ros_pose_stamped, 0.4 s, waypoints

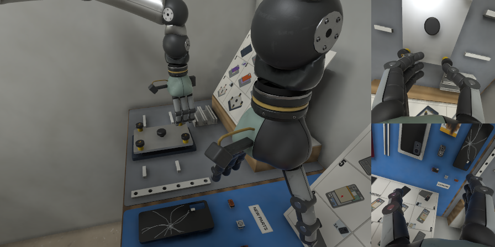R 398 -220 193, 0 0 -100, 0 100 0, 126, tips 0 -75 145, 23 74 147, 0 74 147, -23 74 147. L 529 204 94, 0 0 -100, 27 96 0, 38, tips 0 28 145, 23 -27 147, 0 -27 147, -23 -27 147. Base. Camera 188 -349 464, 46 71 -53, 82 -57 -5
right_pose: {position: {x: 0.3978, y: -0.2200, z: 0.1930}, orientation: {x: 0.000, y: -1.000, z: 0.000, w: 0.001}}
right_gripper: {position: 0.1261}
right_thumb: {thumb_x: 0.0000, thumb_y: -0.0753, thumb_z: 0.1451}
right_index: {index_x: 0.0230, index_y: 0.0737, index_z: 0.1467}
right_middle: {middle_x: 0.0000, middle_y: 0.0737, middle_z: 0.1467}
right_ring: {ring_x: -0.0230, ring_y: 0.0737, ring_z: 0.1467}
left_pose: {position: {x: 0.5288, y: 0.2042, z: 0.0942}, orientation: {x: -0.137, y: -0.991, z: 0.001, w: 0.001}}
left_gripper: {position: 0.0380}
left_thumb: {thumb_x: 0.0000, thumb_y: 0.0285, thumb_z: 0.1447}
left_index: {index_x: 0.0230, index_y: -0.0268, index_z: 0.1468}
left_middle: {middle_x: 0.0000, middle_y: -0.0272, middle_z: 0.1465}
left_ring: {ring_x: -0.0230, ring_y: -0.0268, ring_z: 0.1466}
base: {forward: 0.0000, left: 0.0000, turn_left: 0.000}

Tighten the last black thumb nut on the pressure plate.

right_pose: {position: {x: 0.3979, y: -0.2202, z: 0.1931}, orientation: {x: 0.000, y: -1.000, z: 0.000, w: 0.001}}
right_index: {index_x: 0.0230, index_y: 0.0736, index_z: 0.1468}
right_middle: {middle_x: 0.0000, middle_y: 0.0736, middle_z: 0.1468}
right_ring: {ring_x: -0.0230, ring_y: 0.0736, ring_z: 0.1468}
left_pose: {position: {x: 0.5362, y: 0.2188, z: 0.0948}, orientation: {x: 0.294, y: -0.956, z: 0.001, w: 0.001}}
left_gripper: {position: 0.0386}
left_thumb: {thumb_x: 0.0000, thumb_y: 0.0291, thumb_z: 0.1446}
left_index: {index_x: 0.0230, index_y: -0.0271, index_z: 0.1468}
left_middle: {middle_x: 0.0000, middle_y: -0.0273, middle_z: 0.1465}
left_ring: {ring_x: -0.0230, ring_y: -0.0263, ring_z: 0.1466}
